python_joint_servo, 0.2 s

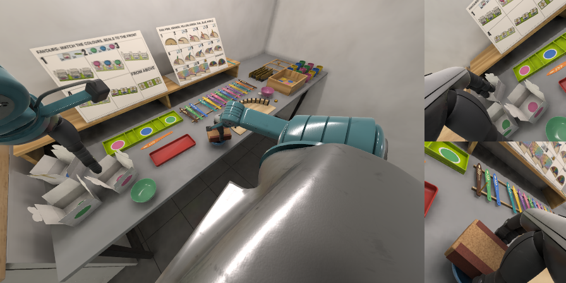R joints -16 51 14 126 21 -82 61, 377 -464 862, 0 0 -100, 75 -66 0, 56, tips 15 10 125, 21 81 125, 4 81 125. L joints 97 4 -68 107 56 -115 88, 437 -37 1119, 0 0 -100, -100 0 0, 96, tips 15 12 123, 21 -106 124, 4 -106 125. Torso joints 305. Base. Head -53 49. Camera 116 -61 1357, 39 -52 -76, -80 -60 0
right.servo_j([-0.273, 0.897, 0.247, 2.203, 0.375, -1.425, 1.062])
right.gripper.move(0.056)
right.move_thumb(0.015, 0.010, 0.125)
right.move_index(0.021, 0.081, 0.125)
right.move_middle(0.004, 0.081, 0.125)
left.servo_j([1.689, 0.070, -1.191, 1.873, 0.980, -2.009, 1.539])
left.gripper.move(0.096)
left.move_thumb(0.015, 0.012, 0.123)
left.move_index(0.021, -0.106, 0.124)
left.move_middle(0.004, -0.106, 0.125)
torso.move(0.305)
base.move(0.000, 0.000, 0.000)
head.move(-0.925, 0.860)

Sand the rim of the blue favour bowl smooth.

right.servo_j([-0.242, 0.902, 0.215, 2.192, 0.372, -1.434, 1.070])
right.gripper.move(0.041)
right.move_thumb(0.017, 0.039, 0.120)
right.move_index(0.020, 0.063, 0.122)
right.move_middle(0.004, 0.070, 0.123)
left.servo_j([1.690, 0.070, -1.190, 1.869, 0.980, -2.007, 1.535])
